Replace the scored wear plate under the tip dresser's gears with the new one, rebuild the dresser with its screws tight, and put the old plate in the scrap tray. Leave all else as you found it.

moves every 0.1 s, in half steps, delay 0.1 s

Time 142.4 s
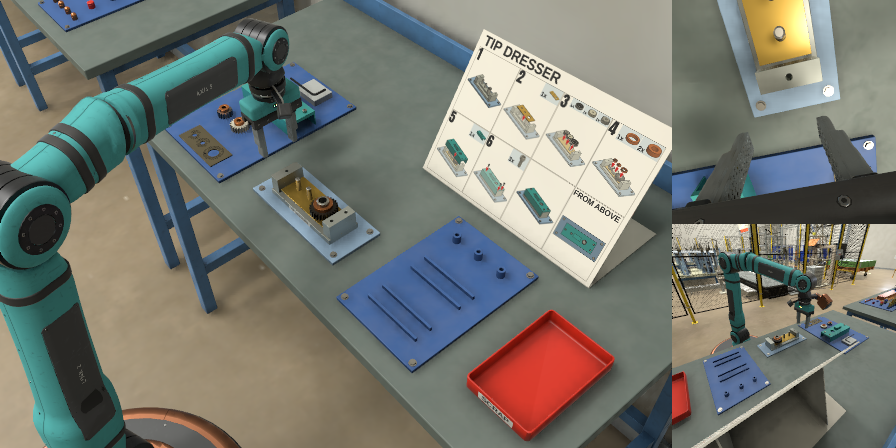C546 R454734535501600499421500438059

R408498635
R409502633
R417510623
R426522608502500501497
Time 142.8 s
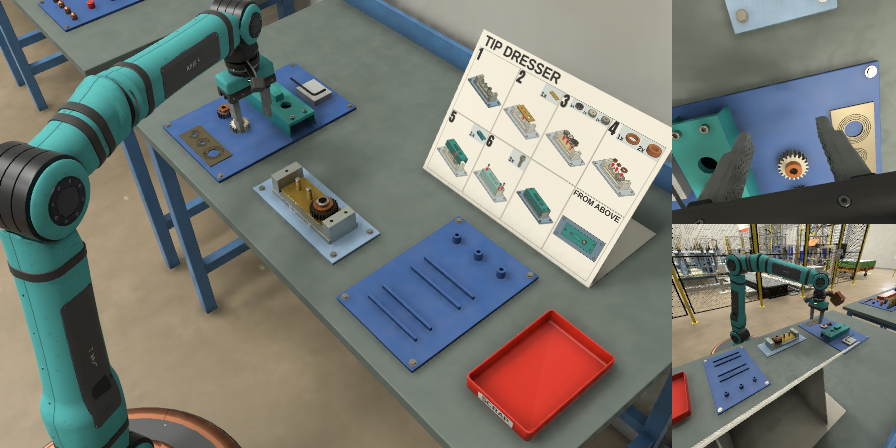C546 R440734556500600499421500438059

R449534573
R470540543
R488532517
hold
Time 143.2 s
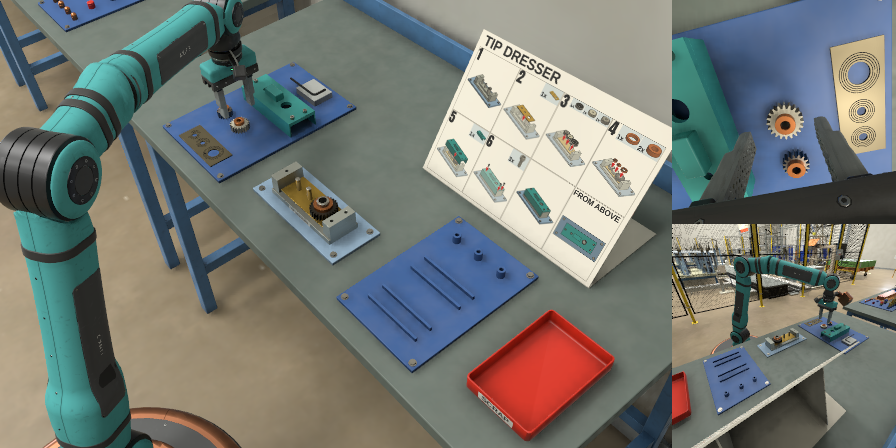C546 R430739570500600499421500438056

hold
hold
hold
hold
hold
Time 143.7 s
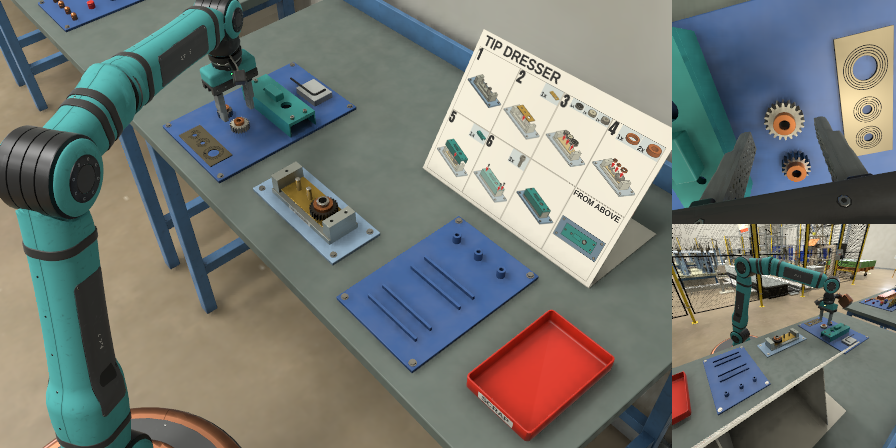C546 R430741571500600499421500438056

R501516498
R498536499
R498554499
R498556499
R500540500
